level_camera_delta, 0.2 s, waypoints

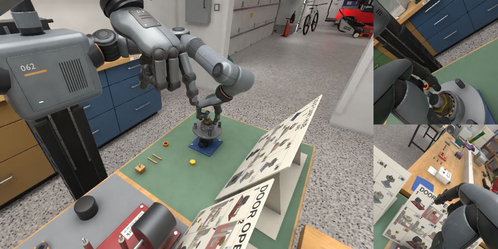R -40 150 319, 0 100 0, 78 0 -63, 71, tips 17 -13 122, 29 105 124, 6 44 76, -13 40 69. L 82 420 633, 1 100 1, 91 -1 -41, 29, tips 17 -15 123, 26 -77 125, 6 -44 75, -13 -40 66. Camera 554, 0 57 82, 100 0 0

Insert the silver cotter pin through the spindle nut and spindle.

R498504502499501500496t500504501i499491501m500501499r500500498 L499497500500498500501t500500500i500499500m500499499r500500499
